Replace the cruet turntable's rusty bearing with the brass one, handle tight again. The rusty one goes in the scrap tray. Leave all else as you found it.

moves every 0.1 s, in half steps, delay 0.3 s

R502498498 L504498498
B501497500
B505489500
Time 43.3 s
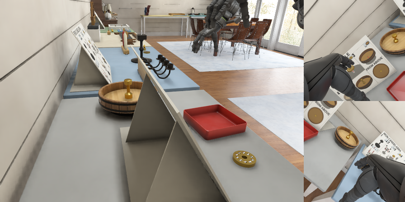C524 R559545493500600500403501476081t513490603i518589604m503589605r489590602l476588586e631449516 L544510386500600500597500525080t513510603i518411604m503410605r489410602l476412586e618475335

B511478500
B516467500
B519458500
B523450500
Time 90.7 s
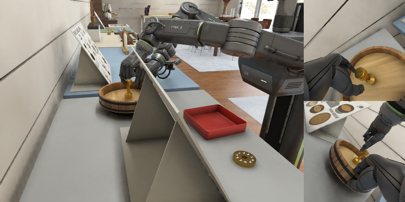C524 R494578462480595475442468425006t512529604i517547606m503549605r489551602l477558592e544510552 L480565439500600499583501556021t513484604i512437605m505464562r491466556l482467550e563521407

L506498502500582502500
L506498504502582502500
L506498504502582502500i502504500
L504496504502582500500
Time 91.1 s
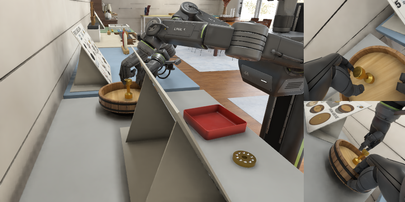C524 R494578462480595475442468425006t512529604i517547606m503549605r489551602l477558592e544510552 L480565440500600499598500521022t513484604i512435605m506464562r491466556l482467550e565523398

L504498504502576500500i503508500
L506498504502554500500i503511500
L506498506i503513500
L504498504500512500500i502514499
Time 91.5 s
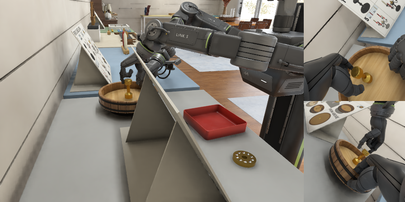C524 R494578462480595475442468425006t512529605i517547606m503549605r489551602l477558592e544510552 L480565440499600499597500475025t513484604i511430605m505464562r491466556l482467550e566529393

L502498504i503515499
Li502515498
L504498500500500500500i502515498
Li501515498
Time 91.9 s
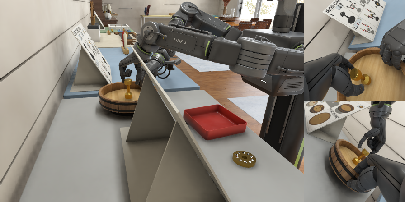C524 R494578462480595475442468425006t512529604i517547606m503549605r489551602l477558592e544510552 L480565441499600500591501458024t513484604i513431606m505464562r491466556l482467550e565530393

Li501516498
L508498498
Li501516497
hold
Li502514497
Lt500496500i501505499
L506498498i500502499
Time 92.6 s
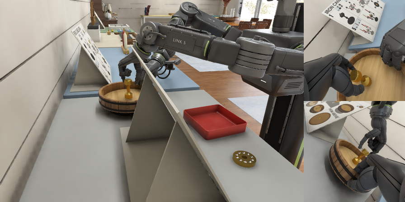C524 R494578462480595475442468425006t512529604i517547606m503549605r489551602l477558592e544510552 L480565441499600500591501458023t513484604i512434606m505464562r491466556l482467550e565530393

L504498500i500501500
Lt500497500i500501500
Lt500497500i500501500
Lt500497500i500501500
Lt499497500i500501500
